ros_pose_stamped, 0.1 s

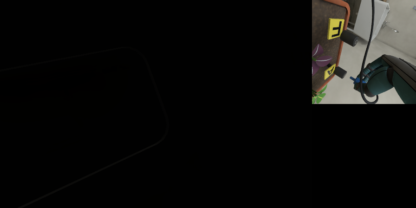R 732 284 995, 91 9 -40, -11 99 -2, 7, tips 14 27 104, 18 47 106, 3 48 105. Base. Camera -14 125 1544, 71 -32 -63, -41 -91 0
pose: {position: {x: 0.7322, y: 0.2845, z: 0.9955}, orientation: {x: -0.054, y: 0.836, z: 0.021, w: 0.546}}
gripper: {position: 0.0073}
thumb: {thumb_x: 0.0135, thumb_y: 0.0273, thumb_z: 0.1042}
index: {index_x: 0.0182, index_y: 0.0469, index_z: 0.1055}
middle: {middle_x: 0.0032, middle_y: 0.0476, middle_z: 0.1049}
base: {forward: 0.0000, left: 0.0000, turn_left: 0.000}

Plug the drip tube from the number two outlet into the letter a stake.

pose: {position: {x: 0.7325, y: 0.2847, z: 0.9870}, orientation: {x: -0.065, y: 0.833, z: 0.028, w: 0.548}}
gripper: {position: 0.0000}
thumb: {thumb_x: 0.0154, thumb_y: 0.0440, thumb_z: 0.0983}
index: {index_x: 0.0170, index_y: 0.0351, index_z: 0.1006}
middle: {middle_x: 0.0038, middle_y: 0.0420, middle_z: 0.1021}
base: {forward: -0.0002, left: 0.0001, turn_left: 0.000}
